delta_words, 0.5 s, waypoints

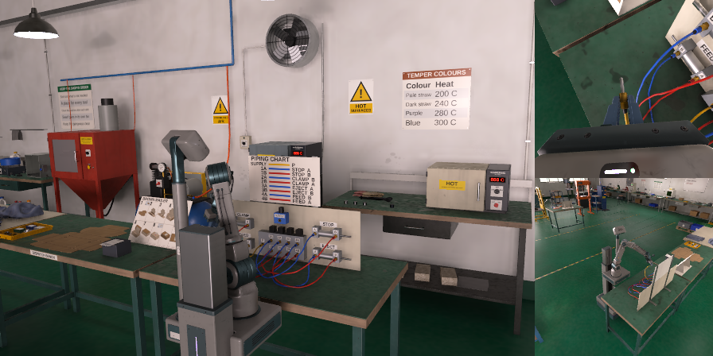R -293 586 2149, -30 86 41, 81 1 58, 14. Base. Camera 1625, 0 16 99, 100 3 0

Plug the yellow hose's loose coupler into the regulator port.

R right 128 up 45 away 2 cw 35 close 13 B500500500
